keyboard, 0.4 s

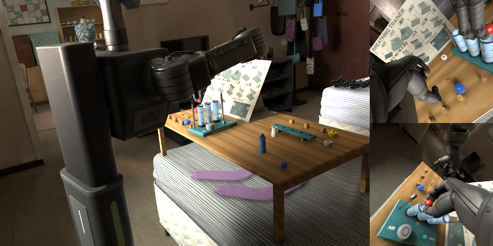R 28 333 1317, 0 100 0, -41 0 91, 17, tips 13 24 105, 20 53 105, 5 54 105, -8 34 54, -18 33 49. L -35 347 1450, 0 100 0, -92 0 -40, 24, tips 13 -14 90, 13 -64 91, 5 -37 62, -8 -34 56, -18 -33 50. Base. Camera 698, -3 31 95, 99 10 0

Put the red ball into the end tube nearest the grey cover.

R> d1 s1 x2
